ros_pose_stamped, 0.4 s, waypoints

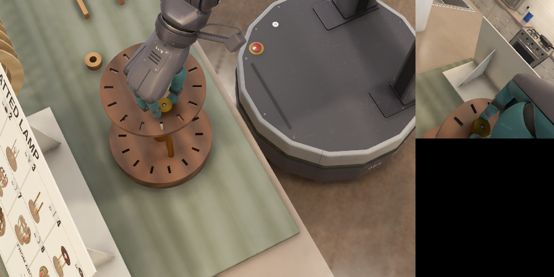R 681 327 1169, -4 3 -100, 94 34 -3, 5, tips 15 30 122, 15 65 123, 6 35 81, -8 30 74, -17 32 65. Base. Camera 834 809 2163, -17 -37 -91, -90 44 -1
pose: {position: {x: 0.6812, y: 0.3274, z: 1.1689}, orientation: {x: -0.573, y: -0.820, z: 0.000, w: 0.022}}
gripper: {position: 0.0049}
thumb: {thumb_x: 0.0154, thumb_y: 0.0300, thumb_z: 0.1224}
index: {index_x: 0.0153, index_y: 0.0651, index_z: 0.1226}
middle: {middle_x: 0.0063, middle_y: 0.0348, middle_z: 0.0811}
ring: {ring_x: -0.0076, ring_y: 0.0304, ring_z: 0.0745}
little: {little_x: -0.0174, little_y: 0.0318, little_z: 0.0649}
base: {forward: 0.0000, left: 0.0000, turn_left: 0.000}

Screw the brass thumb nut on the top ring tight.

pose: {position: {x: 0.6805, y: 0.3274, z: 1.1691}, orientation: {x: -0.573, y: -0.819, z: 0.000, w: 0.020}}
gripper: {position: 0.0106}
thumb: {thumb_x: 0.0057, thumb_y: 0.0275, thumb_z: 0.1217}
index: {index_x: 0.0249, index_y: 0.0685, index_z: 0.1237}
middle: {middle_x: 0.0069, middle_y: 0.0348, middle_z: 0.0813}
ring: {ring_x: -0.0076, ring_y: 0.0295, ring_z: 0.0736}
little: {little_x: -0.0173, little_y: 0.0318, little_z: 0.0642}
